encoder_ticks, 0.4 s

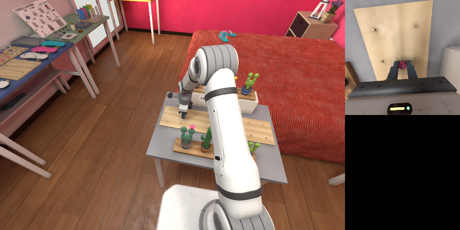R joints -19 50 94 0 36 112, 604 191 25, 0 0 -100, 100 -5 0, 22. Torso joints 505. Base. Camera -1 162 752, 63 10 -77, 16 -99 0
1827,2612,3123,2045,2459,3328,22,505,0,0,2048

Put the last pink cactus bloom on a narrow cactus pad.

1826,2611,3125,2045,2458,3328,17,505,0,0,2048
